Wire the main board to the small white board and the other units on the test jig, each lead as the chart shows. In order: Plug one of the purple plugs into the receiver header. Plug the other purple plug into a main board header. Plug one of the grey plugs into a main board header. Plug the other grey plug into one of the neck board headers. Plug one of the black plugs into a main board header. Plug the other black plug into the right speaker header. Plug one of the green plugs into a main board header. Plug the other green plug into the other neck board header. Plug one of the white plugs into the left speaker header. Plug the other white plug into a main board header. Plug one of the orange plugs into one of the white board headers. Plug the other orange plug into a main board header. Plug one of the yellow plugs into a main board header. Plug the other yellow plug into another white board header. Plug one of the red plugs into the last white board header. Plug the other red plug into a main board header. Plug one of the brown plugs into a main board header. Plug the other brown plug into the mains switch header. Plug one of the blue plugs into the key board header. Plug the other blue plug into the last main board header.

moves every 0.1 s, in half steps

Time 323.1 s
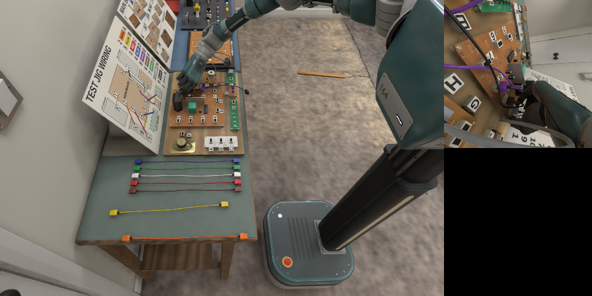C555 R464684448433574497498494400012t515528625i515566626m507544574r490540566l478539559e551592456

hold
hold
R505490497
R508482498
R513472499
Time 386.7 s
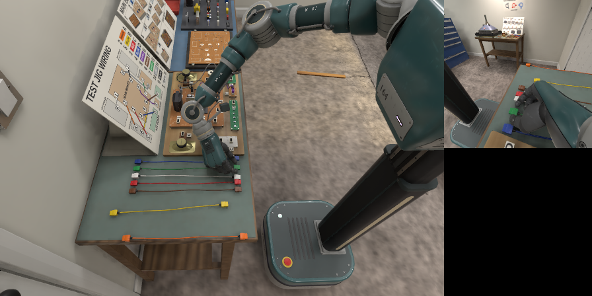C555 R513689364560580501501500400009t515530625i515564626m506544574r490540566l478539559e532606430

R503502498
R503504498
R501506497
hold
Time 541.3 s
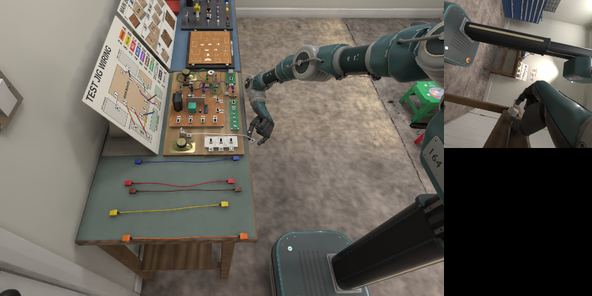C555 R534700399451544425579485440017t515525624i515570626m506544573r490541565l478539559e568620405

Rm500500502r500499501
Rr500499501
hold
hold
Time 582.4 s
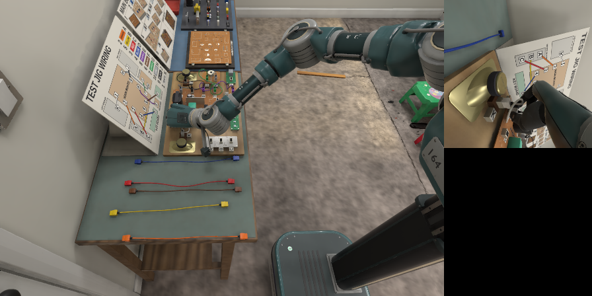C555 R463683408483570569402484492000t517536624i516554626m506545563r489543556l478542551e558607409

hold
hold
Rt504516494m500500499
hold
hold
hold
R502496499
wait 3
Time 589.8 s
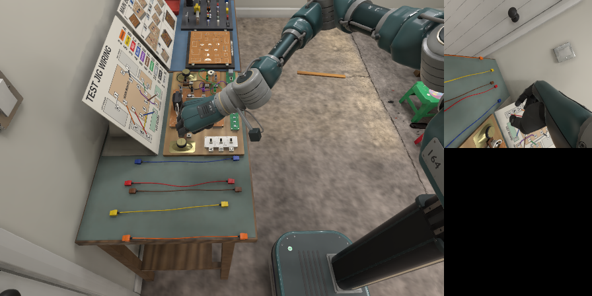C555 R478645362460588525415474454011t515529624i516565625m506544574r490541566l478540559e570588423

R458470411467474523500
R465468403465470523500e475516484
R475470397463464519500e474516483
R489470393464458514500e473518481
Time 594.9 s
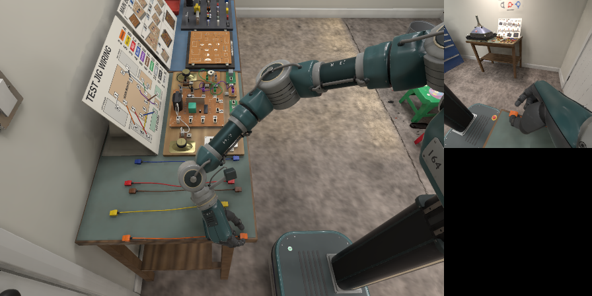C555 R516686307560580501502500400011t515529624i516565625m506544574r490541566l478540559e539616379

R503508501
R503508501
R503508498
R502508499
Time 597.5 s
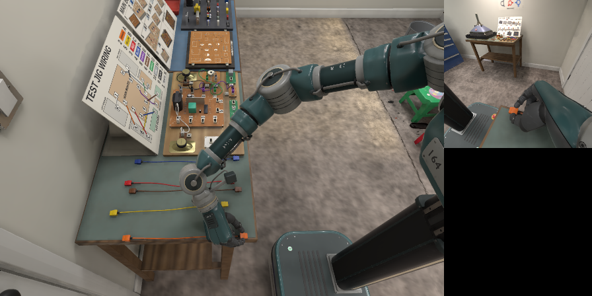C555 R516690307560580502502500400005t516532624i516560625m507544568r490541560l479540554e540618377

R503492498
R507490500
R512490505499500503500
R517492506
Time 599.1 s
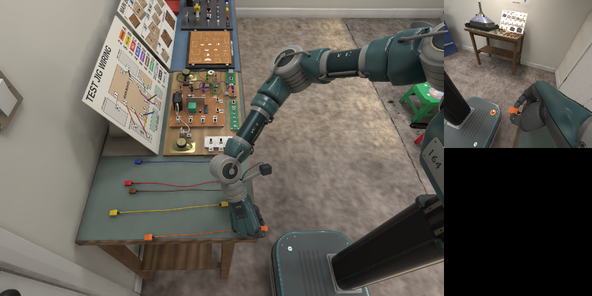C555 R532692313548588501502500400005t515532625i516560625m507544567r490541560l479541554e550616395

R506502499
hold
hold
hold
hold
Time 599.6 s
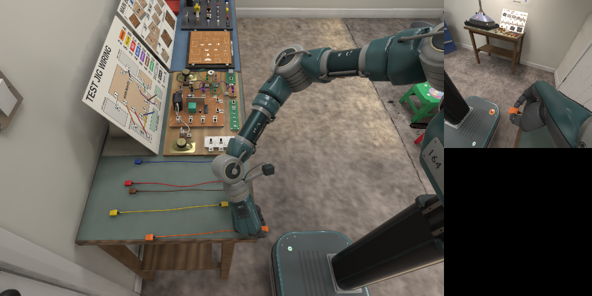C555 R532692313547588500502500400005t515532625i516560625m507544567r490541560l479541554e551616395

Rt501503499i500498499
Rt501500500i500499500
Rt500499500i500501500
Rt500498500i500502500
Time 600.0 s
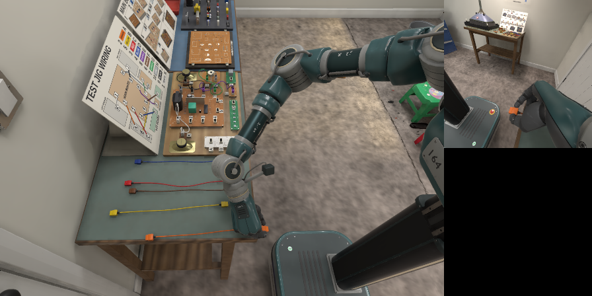C555 R533692313547588500502500400006t516531625i516561626m507544567r490541560l479541554e551616395

Rt500498500i500502500
Rt500497500i500503500
Rt499496500i499505500m500500502r500500502l500500502
Rr500499504
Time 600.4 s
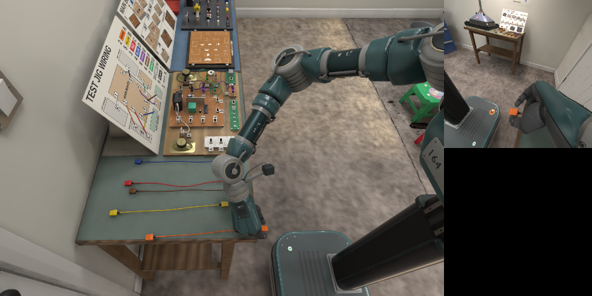C555 R533692313547588500502500400012t515527625i516565625m507544568r490541561l478541555e551616395

Ri499503500m500500502r500499505
Rm500500502r500499503l500500502
Rm500500502r500500502
Rm500500502l500500502
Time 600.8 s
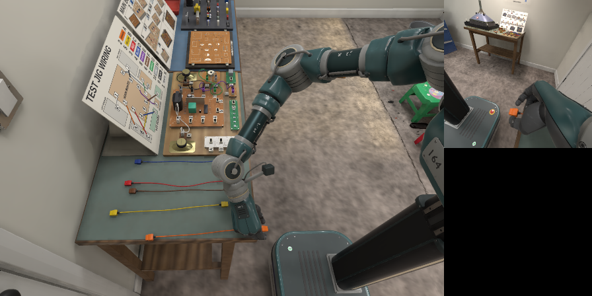C555 R533692313547588500502500400014t515526625i515567625m507544571r490540565l478540557e551616395

Rm500500502r500500501
Rm499500502
Rl500499501
Rm500500502
hold
Rl501499501
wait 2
R502500499498498501500
R500502500498494501500
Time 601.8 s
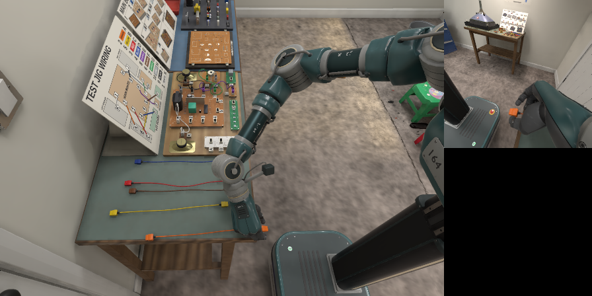C555 R532692313547588500502499400014t515526625i515567625m507544574r490540566l479539560e551616395

R499506498497490499500
R499506498497488499500
R502504499499490498500
R502502499500494500500
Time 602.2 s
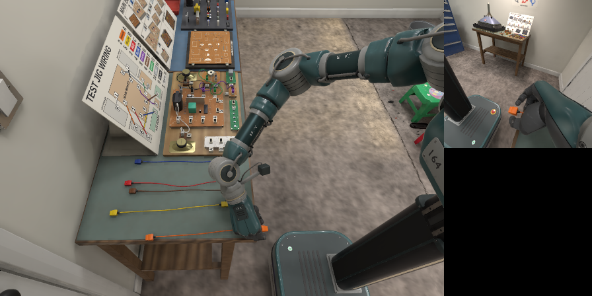C555 R532693313547588502510497401014t515526625i515567625m507544574r490540566l479539560e550617393

R502500499500498500500
R502500499
hold
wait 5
Rt500506500i500495500
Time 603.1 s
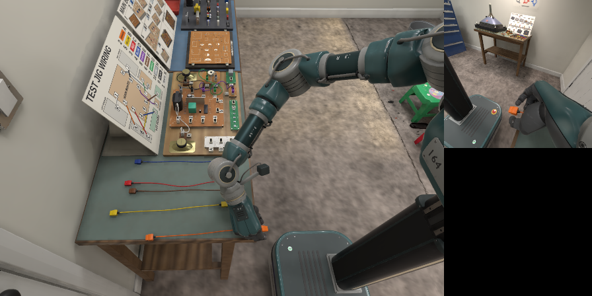C555 R532693313547588503511497401014t515526625i515567625m507544574r490540566l479539560e549618392

hold
Rt500506500i500494500
Rt500505500i501494500
Rt500505500i501494500
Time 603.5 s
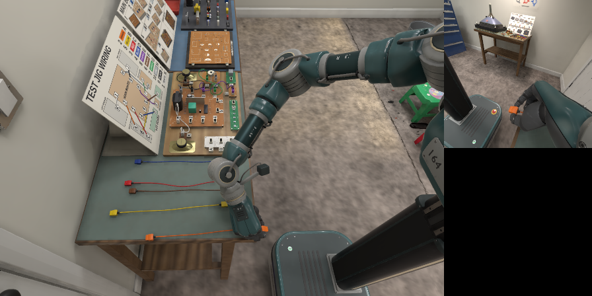C555 R532693313547588503511497401005t515533625i515561626m507544574r490540566l479539560e549618392

Rt500502499i500497499
Rt501507497i501493497m500500498r500500499l500500499
Rt501511496i501490496m500500497r500500497l501500497
Rm500500497
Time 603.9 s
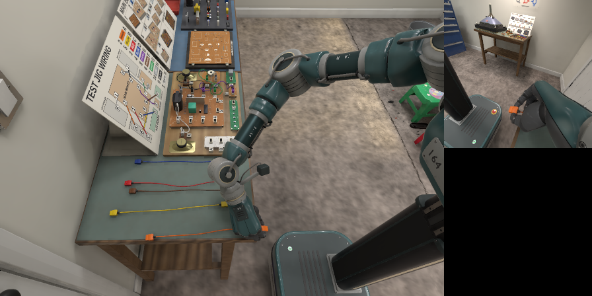C555 R532693313547588503511497401004t515533624i516560625m507544572r490540564l479539558e549618392

Rm500500497r500500497l501501497
Rm500500497r500500497l501500497
Rm500500497
Rm500500497r500500497l500500498
Rt502513496i502487496m500500497l500500498
Rt502514496m500500497r500501497
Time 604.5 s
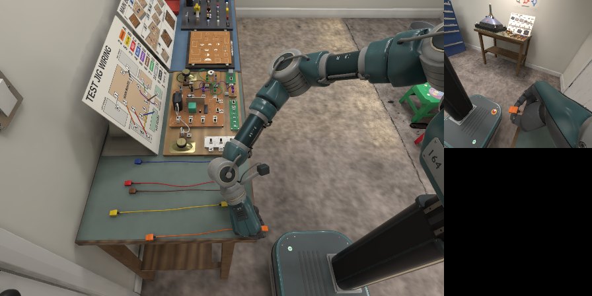C555 R532693313547588503511497401004t515534624i516560625m507544567r490540560l479539554e549618392

Rm500500497l500501498
Ri502487495m500500497r500501498
hold
hold
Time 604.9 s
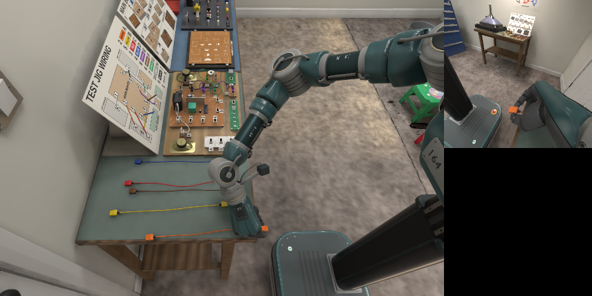C555 R532693313547588503511497401003t515534624i516560625m507545564r490541557l479540552e549618392

Rr499501499l500501499
hold
hold
R502492499501502502500r500502499l500501500
R501484497
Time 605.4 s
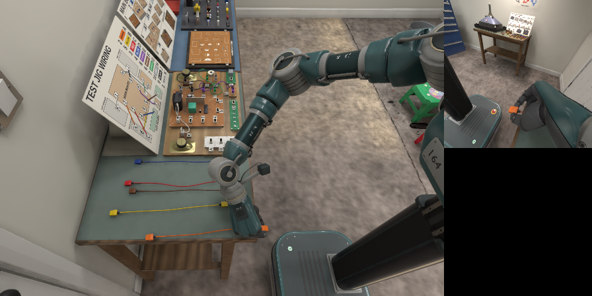C555 R532692313547588503510498401003t515534624i516560625m507545563r490543556l478542551e549617393

R497478499502502503500
R493472500502504503500
R491462501500504504500
R488454500501504506500
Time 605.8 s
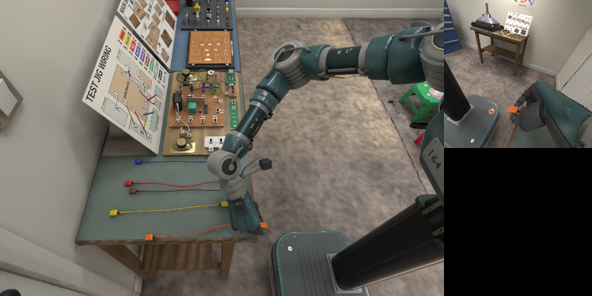C555 R530685313544590502508499400003t515534624i516560625m507545563r490543556l478542551e549614396

R486448499501504506500
R481442499501506509500
R477436500501506509500
R473430502501504509500
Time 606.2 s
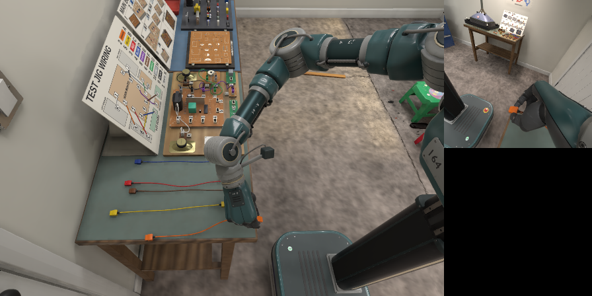C555 R525672314538592501503500400003t515534624i516560625m507545563r490543556l478542551e549608400

R468428500502502511500
R464430498502502511500
R461432497499502510500
R462434499499502510500
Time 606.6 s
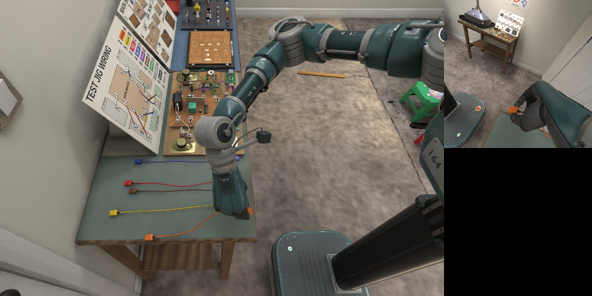C555 R516657314531595500502500400003t515534624i516560625m507545563r490543556l478542551e546601402

R461436500499500510500
R455438498501500509500
R451442498502500511500
R448444498500500512500
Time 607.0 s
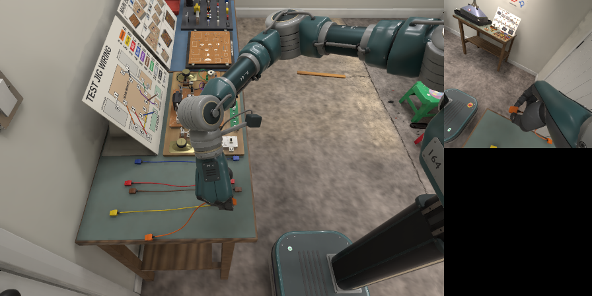C555 R505644314523597500502500400003t515534624i516560625m507545563r490543556l478542551e542595401

R448444498499500510500
R445444497501500509500
R443446498502500511500
R443448498500500512500
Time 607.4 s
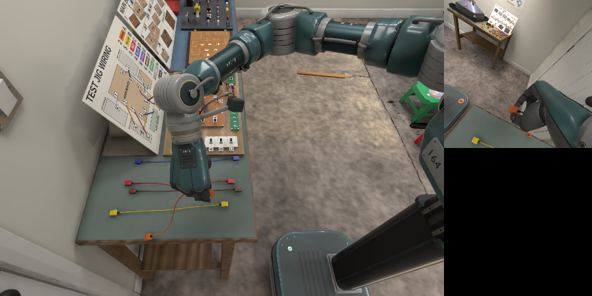C555 R492633314516599500502500400003t515534624i516560625m507545563r490543556l478542551e537589397

R443450498500500512500
R443452498501500513500
R447450496501500513500
R451448496499500514500
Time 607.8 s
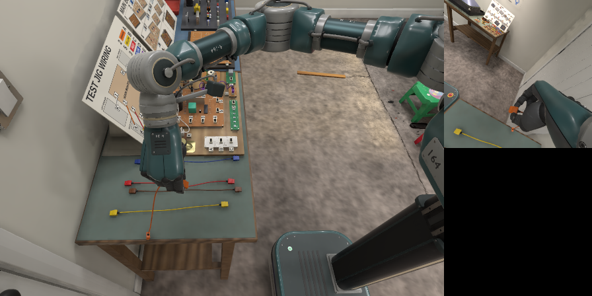C555 R479622314507600500502500400003t515534624i516560625m507545563r490543556l478542551e533584393

R459452496500500516500
R467460498502500515500
R472464500501500513500
R477466500500500512500
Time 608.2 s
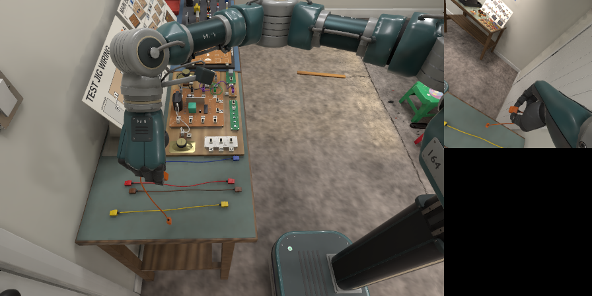C555 R471613314496600500502500400003t515534624i516560625m507545563r490543556l478542551e530580390

R484468500499500510500
R493474500499500510500
R498478501501500509500
R503482501501500506500
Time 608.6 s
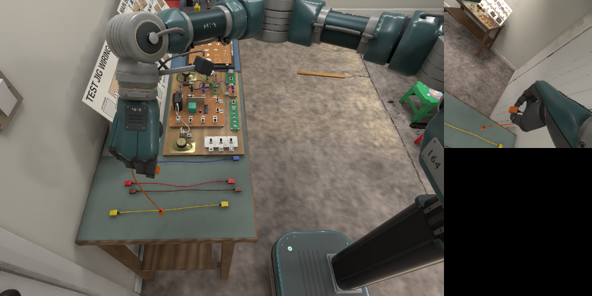C555 R469608315490599500502500400003t515534624i516560625m507545563r490543556l478542551e530577390

R504490500
R503496498
hold
hold
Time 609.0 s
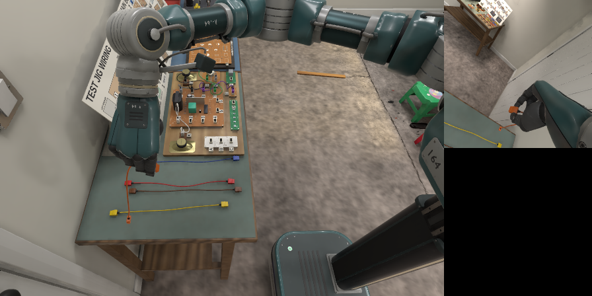C555 R469607315489599500502500400003t515534624i516560625m507545563r490543556l478542551e530577391

hold
hold
hold
hold
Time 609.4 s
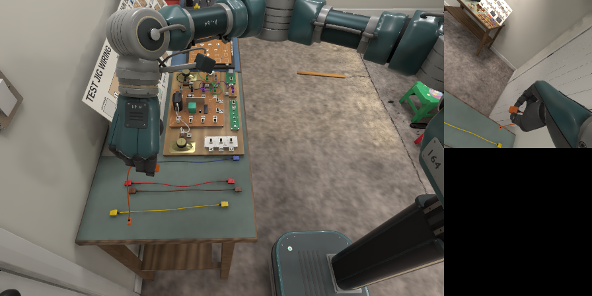C555 R469607315489599500502500400003t515534624i516560625m507545563r490543556l478542551e530577391

hold
hold
hold
hold
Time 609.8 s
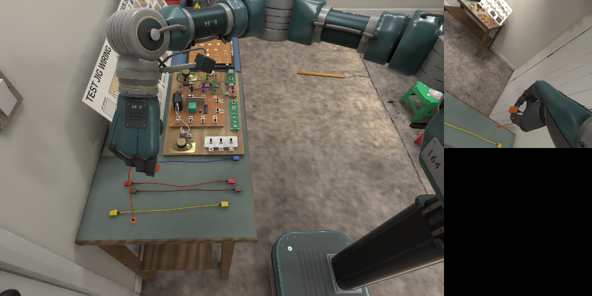C555 R469607315489599500502500400003t515534624i516560625m507545563r490543556l478542551e530577391

hold
hold
hold
hold
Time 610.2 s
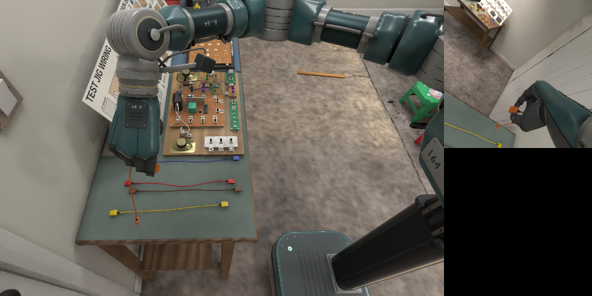C555 R469607315489599500502500400003t515534624i516560625m507545563r490543556l478542551e530577391

hold
hold
hold
hold
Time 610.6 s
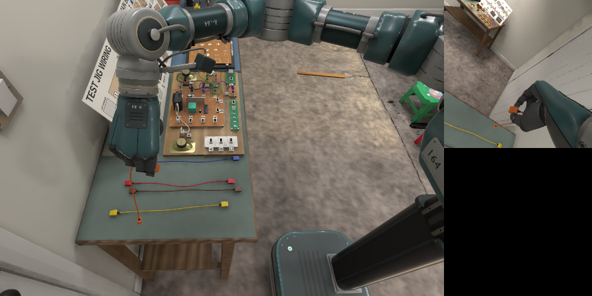C555 R469607315489599500502500400003t515534624i516560625m507545563r490543556l478542551e530577391

hold
hold
hold
hold
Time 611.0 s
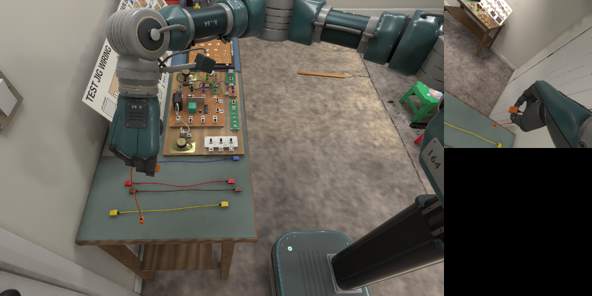C555 R469607315489599500502500400003t515534624i516560625m507545563r490543556l478542551e530577391

hold
hold
hold
hold
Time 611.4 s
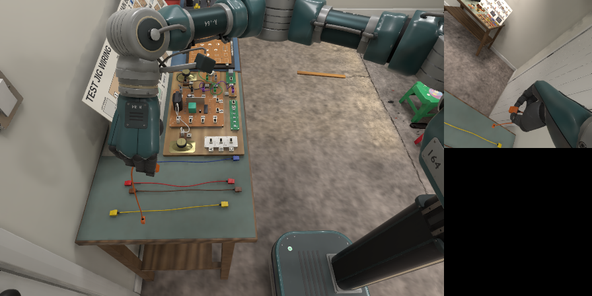C555 R469607315489599500502500400003t515534624i516560625m507545563r490543556l478542551e530577391

hold
hold
Rt502514495
hold
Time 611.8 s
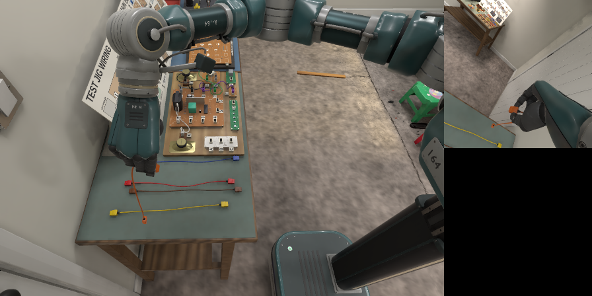C555 R469607315489599500502500400003t515534624i516560625m507545563r490543556l478542551e530577391

hold
hold
hold
hold
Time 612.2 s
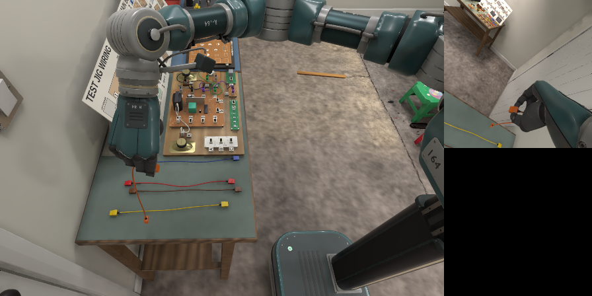C555 R469607315489599500502500400003t515534624i516560625m507545563r490543556l478542551e530577391

hold
hold
hold
hold
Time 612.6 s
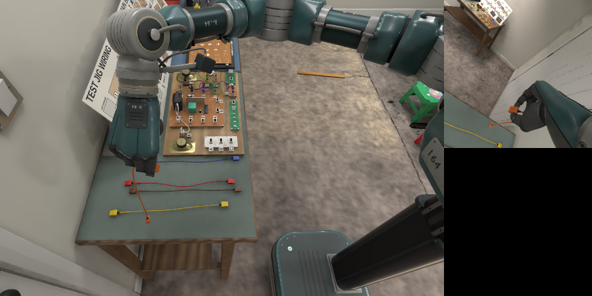C555 R469607315489599500502500400003t515534624i516560625m507545563r490543556l478542551e530577391

hold
hold
hold
hold
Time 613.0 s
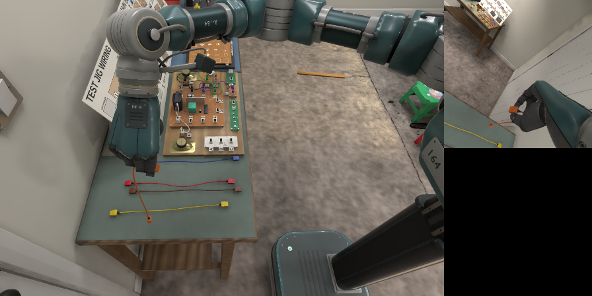C555 R469607315489599500502500400003t515534624i516560625m507545563r490543556l478542551e530577391

hold
hold
hold
hold
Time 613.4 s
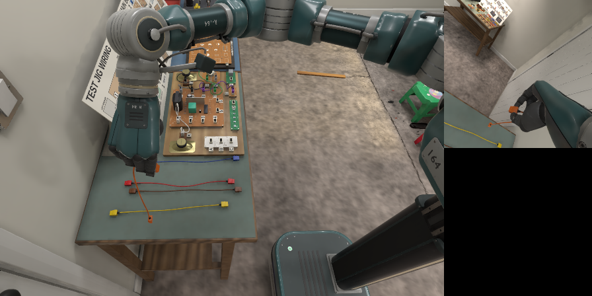C555 R469607315489599500502500400003t515534624i516560625m507545563r490543556l478542551e530577391

hold
hold
hold
hold
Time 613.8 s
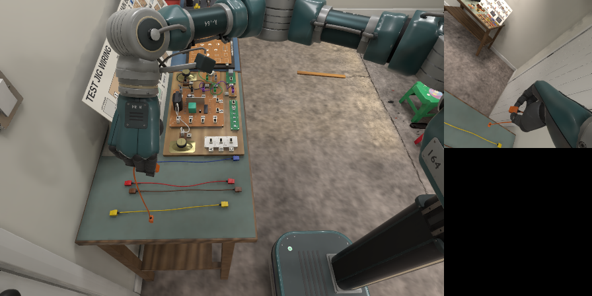C555 R469607315489599500502500400003t515534624i516560625m507545563r490543556l478542551e530577391

hold
hold
hold
hold
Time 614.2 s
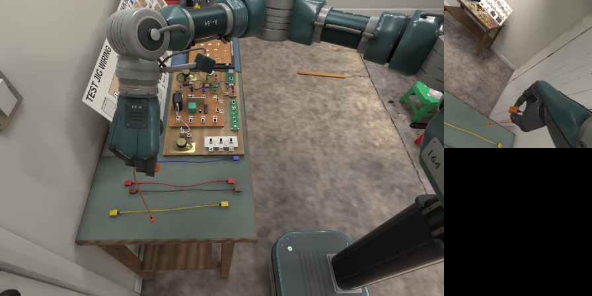C555 R469607315489599500502500400003t515534624i516560625m507545563r490543556l478542551e530577391

hold
hold
Re499518494
Re496540486
Re495550480
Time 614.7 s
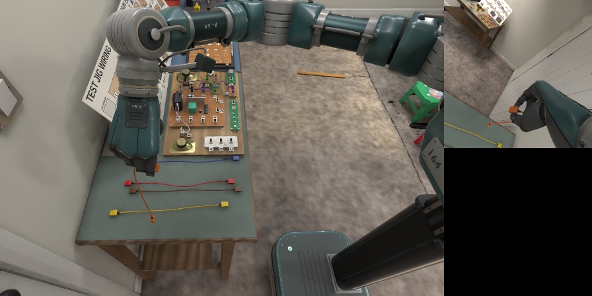C555 R469607315489599500502500400003t515534624i516560625m507545563r490543556l478542551e530581390

Re497552474
Re497552471
Re497552467
Re497550463
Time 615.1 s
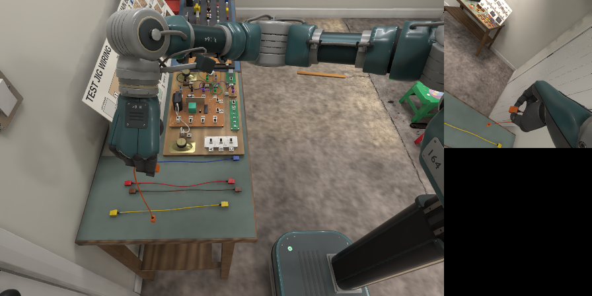C555 R469607315489599500502500400003t515534624i516560625m507545563r490543556l478542551e529592384

Re498546460
Re498544457
Re498542453
Re498530460
